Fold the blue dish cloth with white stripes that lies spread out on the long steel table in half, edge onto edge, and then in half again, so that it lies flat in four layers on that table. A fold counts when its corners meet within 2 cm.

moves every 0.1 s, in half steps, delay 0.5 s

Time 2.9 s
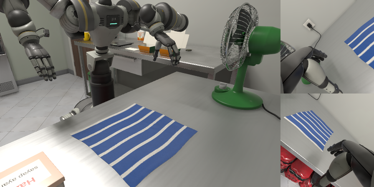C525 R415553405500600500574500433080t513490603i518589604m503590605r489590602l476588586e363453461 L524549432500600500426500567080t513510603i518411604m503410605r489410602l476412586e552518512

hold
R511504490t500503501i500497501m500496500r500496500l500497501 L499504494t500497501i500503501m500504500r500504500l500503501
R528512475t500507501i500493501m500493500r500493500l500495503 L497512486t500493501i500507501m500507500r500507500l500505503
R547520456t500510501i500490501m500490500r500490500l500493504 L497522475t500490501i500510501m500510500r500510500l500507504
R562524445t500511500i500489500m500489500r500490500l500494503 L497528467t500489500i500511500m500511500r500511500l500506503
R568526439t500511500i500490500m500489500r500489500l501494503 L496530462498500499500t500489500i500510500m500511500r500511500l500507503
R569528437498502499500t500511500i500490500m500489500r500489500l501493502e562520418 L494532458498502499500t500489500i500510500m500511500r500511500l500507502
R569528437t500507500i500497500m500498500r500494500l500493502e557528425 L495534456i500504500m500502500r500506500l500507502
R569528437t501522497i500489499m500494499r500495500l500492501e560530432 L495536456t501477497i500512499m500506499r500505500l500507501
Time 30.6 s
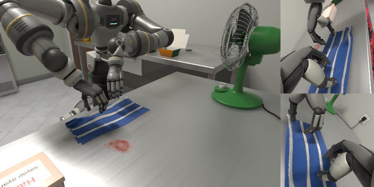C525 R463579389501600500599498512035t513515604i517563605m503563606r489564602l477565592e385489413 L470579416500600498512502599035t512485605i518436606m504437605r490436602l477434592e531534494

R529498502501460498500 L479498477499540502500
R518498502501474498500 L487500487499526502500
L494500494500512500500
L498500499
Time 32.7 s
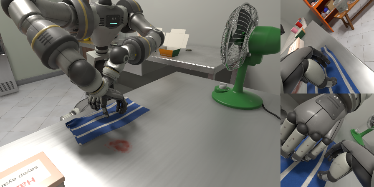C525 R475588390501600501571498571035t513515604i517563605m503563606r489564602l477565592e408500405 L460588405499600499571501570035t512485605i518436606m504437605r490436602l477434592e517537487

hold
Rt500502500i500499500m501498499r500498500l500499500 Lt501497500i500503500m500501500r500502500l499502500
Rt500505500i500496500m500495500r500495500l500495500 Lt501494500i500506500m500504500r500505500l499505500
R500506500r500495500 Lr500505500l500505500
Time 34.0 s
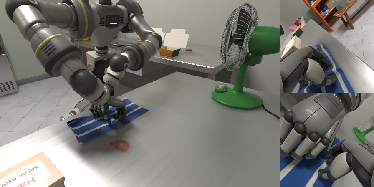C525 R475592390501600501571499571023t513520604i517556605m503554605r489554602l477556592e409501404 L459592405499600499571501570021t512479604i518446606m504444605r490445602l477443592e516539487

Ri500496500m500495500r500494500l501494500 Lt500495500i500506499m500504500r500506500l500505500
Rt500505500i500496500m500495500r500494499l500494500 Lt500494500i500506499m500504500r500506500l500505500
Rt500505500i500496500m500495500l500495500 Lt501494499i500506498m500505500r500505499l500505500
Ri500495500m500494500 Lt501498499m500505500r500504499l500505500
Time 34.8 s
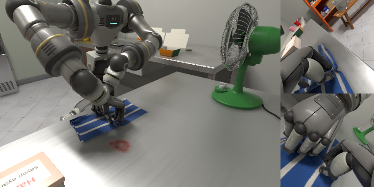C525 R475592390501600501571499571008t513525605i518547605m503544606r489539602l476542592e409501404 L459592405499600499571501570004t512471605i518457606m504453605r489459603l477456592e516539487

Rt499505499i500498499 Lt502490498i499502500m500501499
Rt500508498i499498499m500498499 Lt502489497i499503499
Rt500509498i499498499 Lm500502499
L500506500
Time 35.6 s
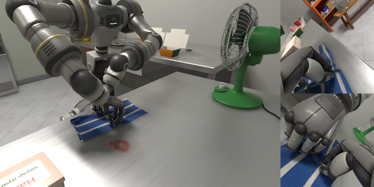C525 R475592390501600501571498571002t513527604i518542605m503542605r489538602l477540592e409501404 L460592405499600499571501570001t512472605i517459605m504458605r489461602l477460592e516539487

hold
R502506501 L498506499
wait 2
R500506500 L501506498
L499506497
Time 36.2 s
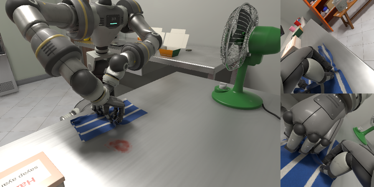C525 R475592391501600501571498570001t513528604i517542605m504543605r489538602l477540592e409501404 L459592405499600499571501570001t512472605i517459605m504458605r489461602l477460592e516539487

R500506500
R502506501
L500506500
hold
hold
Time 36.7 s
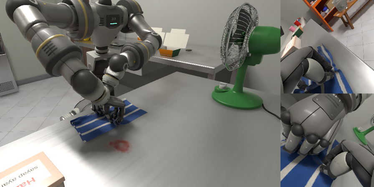C525 R476592391501600501571498570001t513528604i517542605m504543605r489538602l477540592e409501404 L459592405499600499571501570001t512472605i517459605m504458605r489462602l477460592e515539487

hold
hold
hold
hold
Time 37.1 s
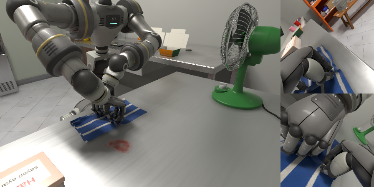C525 R476592391501600501571498571001t513528604i517542605m504543605r489538602l477540592e410501404 L459592405499600499571501570001t512472605i517459605m504458605r489462602l477460592e515539487

R498482499e487494501 L498482499
R498456499e478480505 L498456499
R497430498500502500500 L498430496
R493418496 L495418497
R491416492 L491414492e500450488
R489416488 L487416487e494448484
R485416486 L484416485e486446484
R482420484 L482418484e482436484
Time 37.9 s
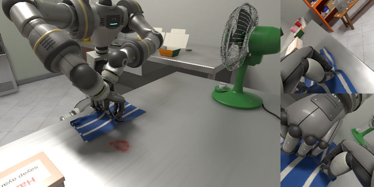C525 R476584391501600501571499570001t513529604i517542605m504542605r489538602l477540592e405497405 L459584404499600499571501570000t512471604i517458605m503457605r489462602l477460592e517535486

R485432483 L485432486e483444486
R489452488 L489452488e485466490
R494476494 L495476492
hold
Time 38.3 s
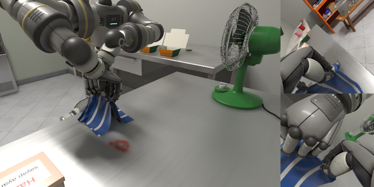C525 R473563388501600501571499570001t513529604i517542605m504542605r489538602l477540592e399489408 L456563401499600499571501570000t512471604i517458605m503457605r489462602l477460592e516524483

R500500500 L500500500
hold
hold
hold
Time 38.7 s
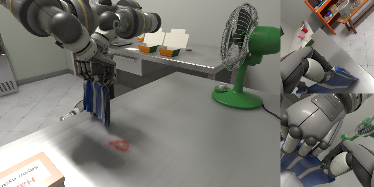C525 R470554386501600501571499570001t513529604i517542605m504542605r489538602l477540592e396486410 L453554399499600499571501570000t512471604i517458605m503457605r489462602l477460592e513515481

hold
R503502499
hold
hold
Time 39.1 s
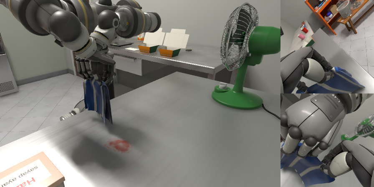C525 R470554386501600501571499570001t513529604i517542605m504542605r489538602l477540592e396486410 L453554399499600499571501570000t512471604i517458605m503457605r489462602l477460592e513515481

hold
hold
hold
hold
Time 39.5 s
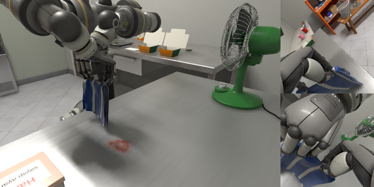C525 R471554386501600501571499570001t513529604i517542605m504542605r489538602l477540592e396486410 L453554399499600499571501570000t512471604i517458605m503457605r489462602l477460592e513515481

hold
hold
R515516517 L516516515
R533530533 L533530533
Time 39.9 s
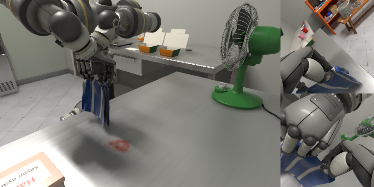C525 R471554386501600501571499570001t513529604i517542605m504542605r489538602l477540592e396486410 L453554399499600499571501570000t512471604i517458605m503457605r489462602l477460592e513515481

R549534546 L551536547
R555534554 L556534553
R556534557e539502492 L556534557e572514546
R556536557 L556536557
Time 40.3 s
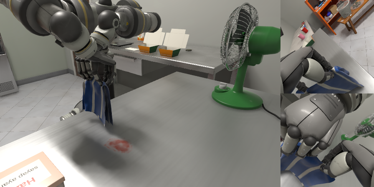C525 R472555387501600501571498570001t513529604i517542605m504542605r489538602l477540592e397486410 L455555400499600499571501570000t512471604i517458605m503457605r489462602l477460592e515516482

R554542553 L554540553
R552548552 L553548551
R548552547 L550554548
R546556546 L546558546
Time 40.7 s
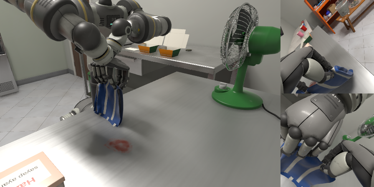C525 R483563398501600501571499570001t513529604i517542605m504542605r489538602l477540592e405486408 L466563412499600499571501570000t512471604i517458605m503457605r489462602l477460592e530520490

R545560545 L544560542e535526546
R542558541 L542558541
R537550535 L538548536
R530538531 L530538531
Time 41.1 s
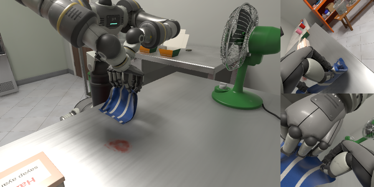C525 R495573409501600501571499570001t513529604i517542605m504542605r489538602l477540592e417487407 L478573423499600499571501570000t512471604i517458605m503457605r489462602l477460592e542526501

R524530525 L524530525
R519524519 L520524520
R511514512 L512516510
L505506503
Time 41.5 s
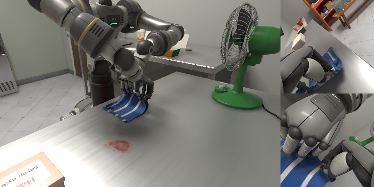C525 R504585418501600501571499570001t513529604i517542605m504542605r489538602l477540592e429493406 L487585432499600499571501570000t512471604i517458605m503457605r489462602l477460592e549532511

hold
hold
hold
hold
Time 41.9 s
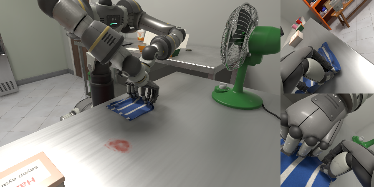C525 R508590423501600501571499570001t513529604i517542605m504542605r489538602l477540592e434496406 L491590436499600499571501570000t512471604i517458605m503457605r489462602l477460592e551535516

L498498499
hold
R500498500
hold
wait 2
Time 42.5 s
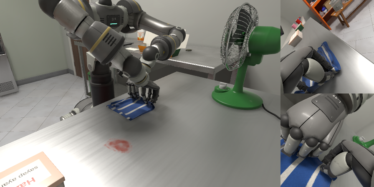C525 R508590423501600501571499570001t513529604i517542605m504542605r489538602l477540592e434496406 L491590436499600499571501570000t512471604i517458605m503457605r489462602l477460592e551535516

Rt500501499i500502500m500503500r500506501l499505501 Lt501497499i500498500m500497500r499494501l498495501
Rt499493500i501513501m499513501r498517502l498514501 L500498500t501507500i501487501m500487500r499485501l498484501
Rt499487501i500516500m500517500r499524502l499523500 Lt501513500i500480500m500483500r500476500l500479500
Rt499487501i500518500r501519500l501521499 Lt500514501i500481500r500483500l501483500
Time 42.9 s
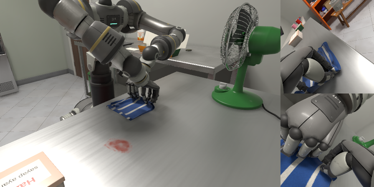C525 R508590423501600501571499570001t513529604i517542605m504542605r489538602l477540592e434496406 L491590436499600499571501570000t512471604i517458605m503457605r489462602l477460592e551535516

Rm500511500l502512499 Lm500490500r501491499
Rm500506500r501504498l502505499 Lt500504500r501495500l501494499
Rr500502499
Lr500497500
Lm500499500
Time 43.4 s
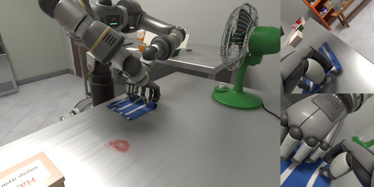C525 R508590423501600501571499570025t512519605i517557605m503557605r488559604l475560593e434496406 L491590436499600499571501570026t513480605i517441606m503442605r489441603l476441592e551535516

hold
R500498500
L500498500
R500498500
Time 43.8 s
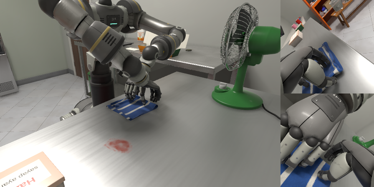C525 R508590423501600501571499570035t512515605i517563605m503563605r489564602l477565592e434496406 L491590436499600499571501570035t513484605i517436605m503437605r489436602l477435592e551535516

R498498499 L500498500
L500498500
R500494500 L500496500
R500476500 L500486500
R498458499 L500472500
R491444492e476468504 L501460503
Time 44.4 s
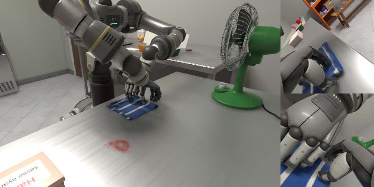C525 R508590423501600501571499570035t512515605i517563605m503563605r489564602l477565592e434495406 L491590436499600499571501570035t513484605i517436605m503437605r489436602l477435592e551534516

R481440481e463470502 L502454504
R461448461e446480499 L507454507
R441460443 L515454514
R432464432 L527454524e524468530
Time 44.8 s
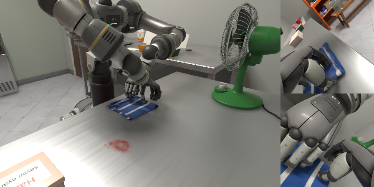C525 R508586423501600501571499570035t512515605i517563605m503563605r489564602l477565592e433492407 L491587436499600499571501570035t513484605i517436605m503437605r489436602l477435592e552533516

R431464430 L535454534
R431466430 L539454539
R429468429 L541456540
R430468431 L538460536
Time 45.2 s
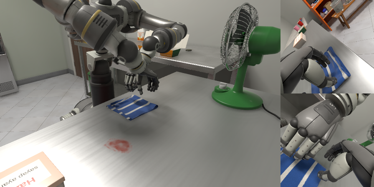C525 R501574416501600501571499570035t512515605i517563605m503563605r489564602l477565592e421487407 L492578437499600499571501570035t513484605i517436605m503437605r489436602l477435592e554527518

R436470437 L532464532
R449476450e466508504 L524472525
R466484464e477510502 L518482516
R482492479 L509492508
